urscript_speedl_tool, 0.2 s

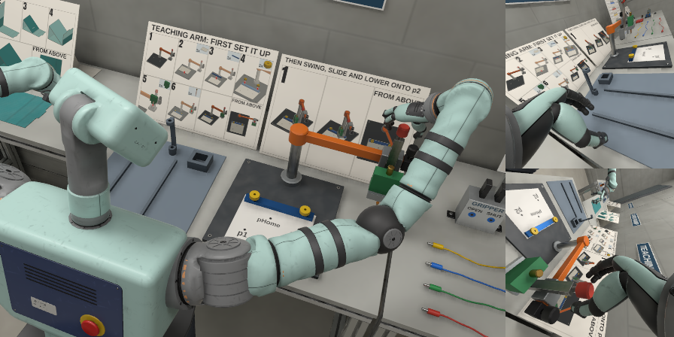R 380 633 790, 23 89 40, -87 0 50, 48, tips 13 9 104, 18 70 105, 3 70 105. L -369 807 944, 23 91 -36, -85 0 -53, 44, tips 13 -11 104, 18 -68 106, 3 -68 105. Base. Camera 1753, 4 70 71, 100 -6 0

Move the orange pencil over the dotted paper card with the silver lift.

speedl(in_tool([-0.002, -0.003, 0.006, 0.00, 0.00, 0.00]), a=5) # right
rq_move(103) # right
set_thumb([0.000, 0.000, 0.000]) # right
set_index([0.000, 0.000, 0.000]) # right
set_middle([0.000, 0.000, 0.000]) # right
speedl(in_tool([0.000, 0.000, 0.000, 0.00, 0.00, 0.00]), a=5) # left
rq_move(114) # left
set_thumb([0.000, 0.000, 0.000]) # left
set_index([0.000, 0.000, 0.000]) # left
set_middle([0.000, 0.000, 0.000]) # left
set_base([0.000, 0.000, 0.00])
